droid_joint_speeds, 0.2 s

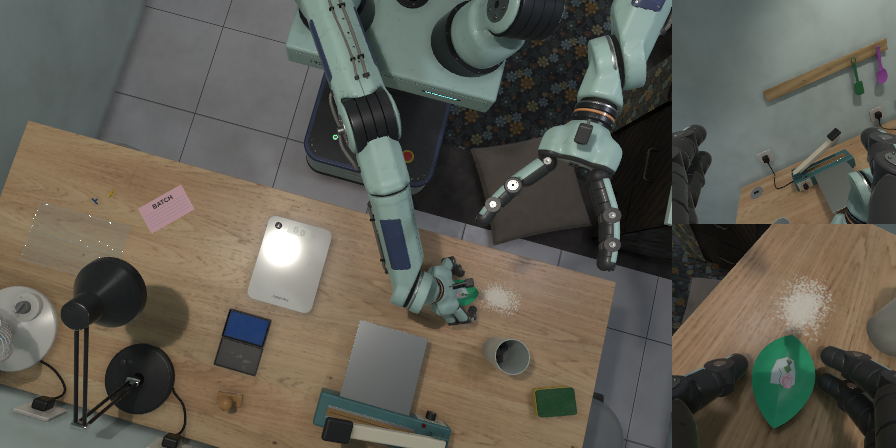R joints -36 86 -16 50 28 59 -35, 618 316 27, -13 57 -81, 92 37 12, 73, tips 0 -49 176, 15 47 178, -15 47 178. L joints 19 -24 9 144 -29 -29 94, 532 291 539, 98 -11 -14, -15 -94 -31, 152, tips 0 92 177, 15 -91 178, -15 -91 178. Torso joints 479. Camera 696 3 1292, -12 -3 -99, -27 96 1

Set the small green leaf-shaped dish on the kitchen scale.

[0.00, 0.00, 0.00, 0.00, 0.00, 0.00, 0.00, 0.54, 0.000, 0.014, 0.000, 0.000, -0.017, 0.000, 0.000, -0.017, 0.000, 0.00, 0.00, 0.00, 0.00, 0.00, 0.00, 0.00, 0.00, 0.000, 0.000, 0.000, 0.000, 0.000, 0.000, 0.000, 0.000, 0.000, 0.000]
